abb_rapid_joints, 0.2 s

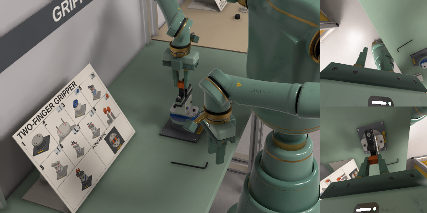R joints 104 37 -104 122 -117 94 9, 371 -126 1050, 0 0 -100, -74 68 0, 24. L joints 113 58 -109 110 129 -100 81, 441 290 1093, 1 0 -100, 1 -100 0, 34. Torso joints 396. Base. Camera 855 1140 1923, -25 -78 -58, -94 34 -6
T_ROB_R: MoveAbsJ [103.7,36.8,-103.8,122.4,-116.9,94.4,8.7], vmax, fine, tool0;
T_ROB_R: g_MoveTo 24.4;
T_ROB_L: MoveAbsJ [113.4,57.9,-109.2,109.8,128.9,-100.2,81.3], vmax, fine, tool0;
T_ROB_L: g_MoveTo 34.5;
Set_torso [396.3];
Set_base [0.0,0.0,0.0];

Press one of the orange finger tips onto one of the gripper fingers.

T_ROB_R: MoveAbsJ [102.8,36.8,-104.3,122.3,-117.5,93.8,9.1], vmax, fine, tool0;
T_ROB_R: g_MoveTo 0.0;
T_ROB_L: MoveAbsJ [113.4,57.8,-109.2,109.7,129.0,-100.3,81.3], vmax, fine, tool0;
Set_base [-0.1,-0.1,0.0];
